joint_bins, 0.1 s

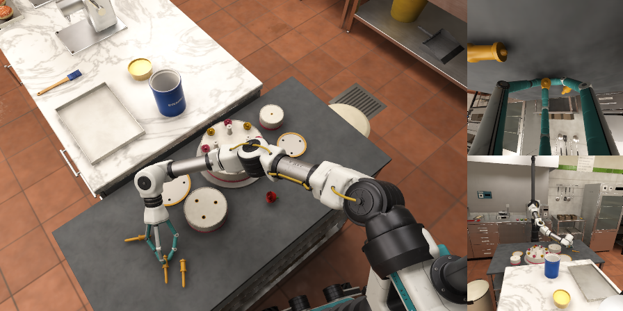R joints 41 53 -48 45 -64 81 11, 573 -369 19, 10 70 -70, -81 47 35, 15, tips 0 -13 199, 12 8 199, -12 7 198. Torso joints 440. Base. Camera 398 22 1258, -12 -50 -86, -96 28 -3

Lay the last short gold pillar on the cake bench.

128 128 128 128 128 128 128 0 128 126 129 131 130 129 125 129 129 128 128 128 128
